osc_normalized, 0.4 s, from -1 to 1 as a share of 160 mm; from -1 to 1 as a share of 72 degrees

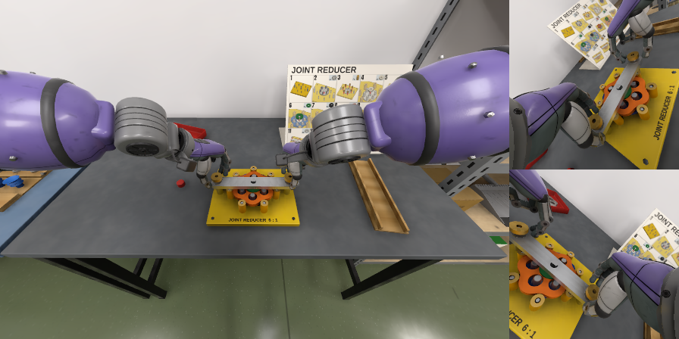R 487 -94 84, 0 -1 -100, 99 14 -1, 41, tips 16 19 124, 24 74 125, 6 75 125, -10 40 66. L 488 102 82, -1 0 -100, -84 54 1, 40, tips 15 -19 124, 24 -74 125, 6 -74 125, -10 -40 66. Base. Head 0 45. Camera 182 0 418, 71 0 -71, 0 -100 0

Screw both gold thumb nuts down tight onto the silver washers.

[-0.005, -0.001, 0.001, -0.002, 0.007, 0.439, 0.16, 0.000, 0.000, 0.000, 0.000, 0.000, 0.000, 0.000, 0.000, 0.000, 0.000, 0.000, 0.000, 0.005, 0.000, 0.005, -0.003, -0.007, 0.441, 0.17, 0.000, 0.000, 0.000, 0.000, 0.000, 0.000, 0.000, 0.000, 0.000, 0.000, 0.000, 0.000, 0.000, 0.000, 0.000, 0.000, 0.000]
